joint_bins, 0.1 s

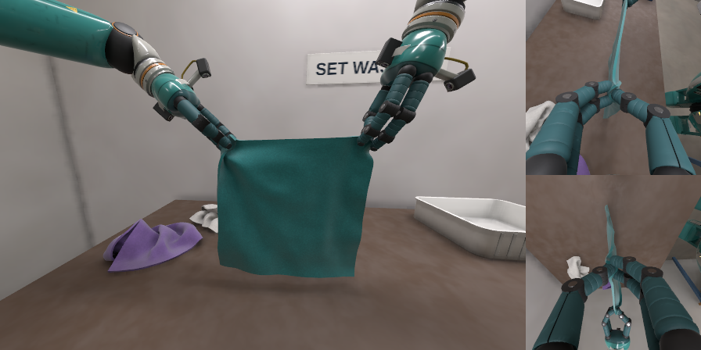R joints 122 59 -109 84 -40 66 33, 512 -118 294, -1 38 -93, -100 -2 0, 0, tips 0 -5 146, 12 3 147, -12 5 147. L joints 91 69 -75 89 -40 61 -142, 508 124 285, 1 -74 -67, -98 -13 13, 0, tips 0 5 142, 12 -9 145, -12 -8 145. Torso joints 484. Base. Head 8 12. Camera 201 13 294, 97 14 -21, 14 -99 0

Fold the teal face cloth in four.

126 129 127 132 126 124 129 0 128 128 128 128 128 128 128 128 128 125 129 128 131 127 125 127 0 128 128 128 128 128 128 128 128 128 128 128 128 128 128 128
